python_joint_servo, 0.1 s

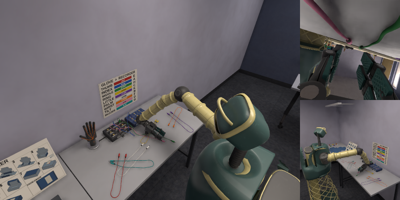R joints 101 16 26 74 -30 -111 13, 649 -252 49, -94 -20 -29, 21 -98 0, 42. Torso joints 655. Base. Camera -8 565 1152, 58 -58 -58, -70 -72 3
arm.servo_j([1.770, 0.280, 0.457, 1.286, -0.516, -1.936, 0.220])
arm.gripper.move(0.042)
torso.move(0.655)
base.move(0.000, 0.000, 0.000)

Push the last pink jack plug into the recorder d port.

arm.servo_j([1.793, 0.192, 0.389, 1.327, -0.559, -1.890, 0.127])
